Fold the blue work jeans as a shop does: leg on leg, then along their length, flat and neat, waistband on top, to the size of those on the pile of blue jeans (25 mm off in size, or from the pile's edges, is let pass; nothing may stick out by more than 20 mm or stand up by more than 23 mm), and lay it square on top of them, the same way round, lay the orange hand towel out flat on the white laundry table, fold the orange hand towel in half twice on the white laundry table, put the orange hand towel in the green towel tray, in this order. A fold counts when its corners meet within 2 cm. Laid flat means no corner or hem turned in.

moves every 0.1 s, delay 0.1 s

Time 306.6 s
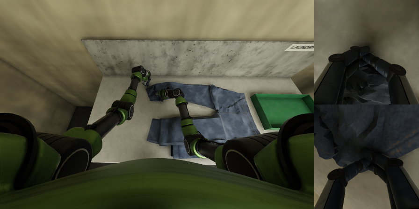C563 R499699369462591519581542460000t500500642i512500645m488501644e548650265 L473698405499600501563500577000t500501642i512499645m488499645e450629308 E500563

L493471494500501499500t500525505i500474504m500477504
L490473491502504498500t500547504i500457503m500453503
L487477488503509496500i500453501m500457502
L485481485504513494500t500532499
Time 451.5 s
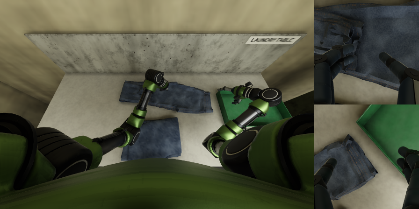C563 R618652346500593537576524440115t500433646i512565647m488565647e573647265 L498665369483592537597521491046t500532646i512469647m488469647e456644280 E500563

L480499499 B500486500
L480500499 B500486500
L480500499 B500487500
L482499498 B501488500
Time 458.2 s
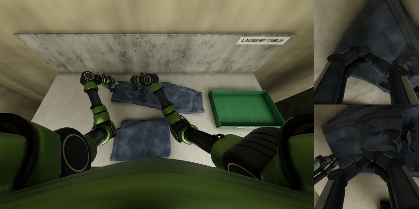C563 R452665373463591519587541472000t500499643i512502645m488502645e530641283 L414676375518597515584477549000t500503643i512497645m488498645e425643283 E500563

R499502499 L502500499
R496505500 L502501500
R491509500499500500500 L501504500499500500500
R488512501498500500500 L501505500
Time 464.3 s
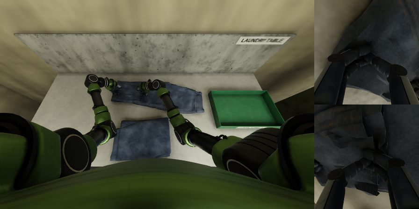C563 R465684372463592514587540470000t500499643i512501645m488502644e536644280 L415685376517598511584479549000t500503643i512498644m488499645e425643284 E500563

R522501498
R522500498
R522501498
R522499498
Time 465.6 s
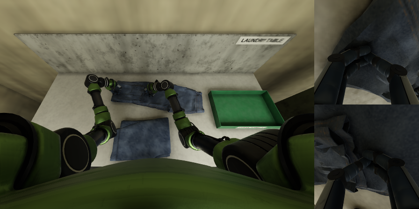C563 R478684371463592514587540470000t500499643i512502645m488502644e541646276 L415685376517598511584480549000t500503643i512498644m488499645e425643284 E500563

R505477501
R492474502
R477475502502500500500
R464475501503500500500
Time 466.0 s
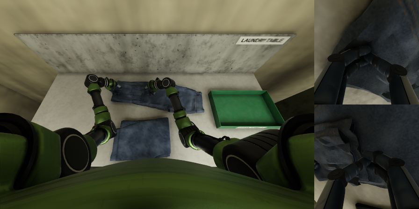C563 R479677372463592514587540470000t500499643i512502645m488502644e541646276 L415685376517598511584480549000t500503643i512498644m488499645e425643284 E500563

R460477501504500500500
R463479501504500500500
R468483501
R475486501503500501500
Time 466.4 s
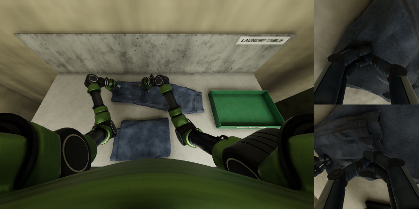C563 R467670373463591517587540471000t500499643i512502645m488502644e537644280 L415685376517598511584480549000t500503643i512498644m488499645e425643284 E500563

R482489501
R490493500
hold
hold
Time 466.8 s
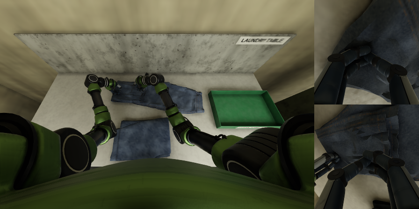C563 R460666373463591519587542472000t500499643i512502645m488502644e533643281 L415685376517598511584480549000t500503643i512498644m488499645e425643284 E500563

hold
hold
R508498499500501499500 L502498499
R516497499500502498500m500486493 L502493499501500500500
R527495499501504496500t500511493i500491495m500492495 L503485499
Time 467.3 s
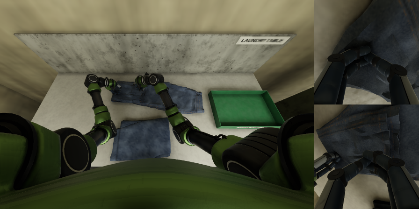C563 R461666373463591519587541472000t500499643i512502645m488502644e534643281 L415685376517598511584480549000t500503643i512498644m488499645e425643284 E500563

R537494498501505495500t500500499i500500499m500500499 L504478498502500500500
R549493498501507493500t500483503i500515502m500515502 L509471497503500500500
R558493497500508493500t500481503i500515501m500516502 L517469495503500500500
R561494497498511493500t500482503i500516502m500515502 L531473493504501499500
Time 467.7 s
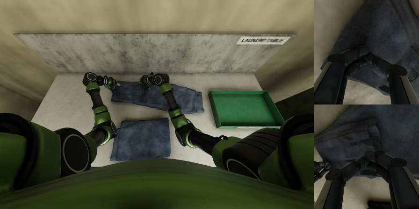C563 R473664373470593522587536467000t500492644i512508646m488508645e537645278 L416678375517598513584478549000t500503643i512498645m488499645e425643283 E500563

R561495496497514495500t500496501i500504501m500503501 L545480491505503498500
R560497497496516497500t500493500i500508500m500507500 L556486489506504497500m500509496
R560497498496516498500t500494500i500507500m500507500 L563488488506505497500
R560497498495516498500 L565488487506504496500
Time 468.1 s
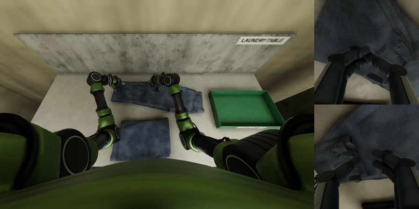C563 R493663372478595523583531453023t500479646i512519647m488519647e542647273 L430672373520596518585474545000t500503643i512498645m488499646e430646278 E500563

R561496499495515498500t500498500i500503500m500503500 L565487486506504496500
R560498499495515498500t500495500i500506500m500505500 L564488485506504496500
R560499498496515498500i500505500 L564489485506504497500
R559498497496515497500m500504500 L564489485505504497500
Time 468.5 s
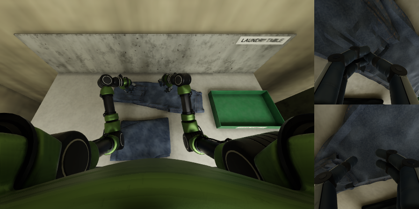C563 R512662372483596521574527438036t500473646i512526647m488526647e547649270 L451668369524594523586468539000t500503643i512498645m488499646e436649271 E500563

R558498496496515497500t500497500m500503500 L565489486505504496500
R557498496495515498500t500495500i500505500m500505500 L566490487505504496500
R555499497495515498500m500505500 L566492487506504496500
R553501498494515498500 L566496487505505496500
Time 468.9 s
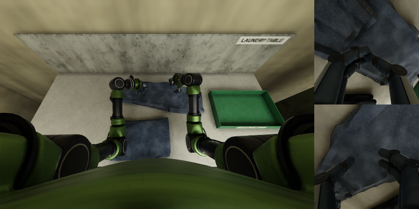C563 R531662371488598519563522425045t500468646i512530647m488530647e550649268 L472665365528592527587463534000t500503643i512498645m488499646e440650265 E500563

R550503499493514497500 L566499487503505496500
R547505499491514497500 L566503487501505496500
R543506499490514497500 L566505488500505496500
R542508498490514497500 L566506489499506496500
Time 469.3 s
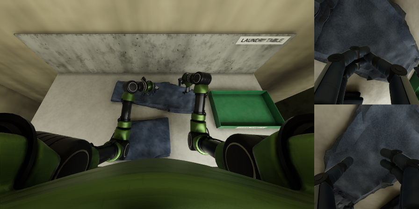C563 R548663370493599512550514415050t500466646i512533647m488533647e553649270 L494665361533590528587459528000t500503643i512498645m488499646e443651262 E500563

R541508499490515497500 L565506490499506496500
R541509499490514497500 L564508490499506496500
R541508499490514497500 L564509491499505496500
R540508498490514497500 L564510490499505496500
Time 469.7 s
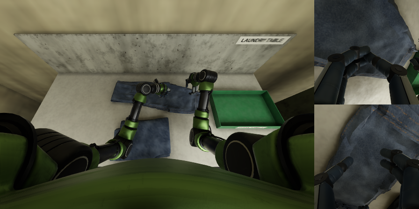C563 R561666370497600501536502407050t500466646i512533647m488533647e555648274 L515667357538589525587456523000t500503643i512498645m488499646e447650264 E500563

R540508498490514497500 L565510490500505496500
R539508498489515497500 L565509490500505496500
R539508499490514497500 L564509490500505496500
R535508499491513497500 L558507491499505496500
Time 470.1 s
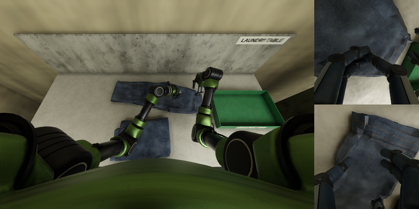C563 R574669369499599490520490403050t500466646i512533647m488533647e558646278 L537671354543588522586453518000t500503643i512498645m488499646e453649268 E500563

R530507498492511498500 L550506491499504497500
R523505498494508498500 L538504492499503497500
R517503497495506499500 L527503494500502498500
R510501498497504499500 L516501496
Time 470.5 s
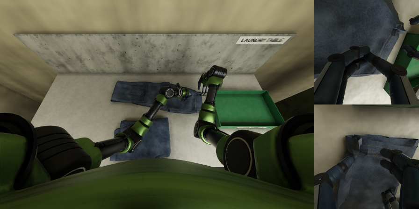C563 R584672368499598481508481402050t500466646i512533647m488533647e561643283 L553673351546587519586451515000t500503643i512498645m488499646e459646272 E500563

hold
R501499499
hold
hold
hold
